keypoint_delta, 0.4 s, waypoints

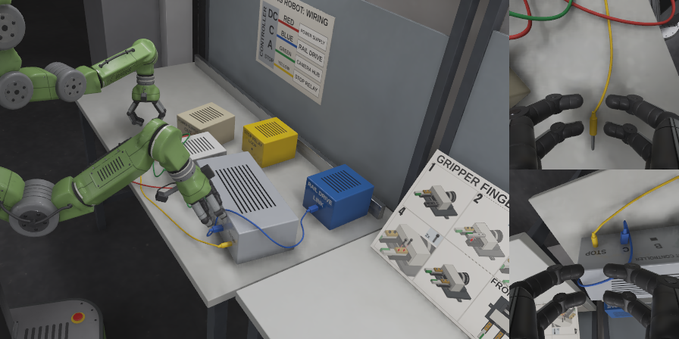R -41 770 903, 48 87 13, -28 1 96, 20, tips 18 -18 131, 18 18 131, -18 18 131, -18 -18 131. L -319 880 1487, 1 98 -20, -100 0 -7, 24, tips 19 20 131, 18 -20 130, -18 -20 131, -18 20 131. Base. Camera 1726, 4 57 82, 100 -7 0

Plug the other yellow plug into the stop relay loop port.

R500500500501500496499500505t500500500i500500500m500500500r500500500 L500539500506499501495499500t500499499i500503500m500503500r500497500
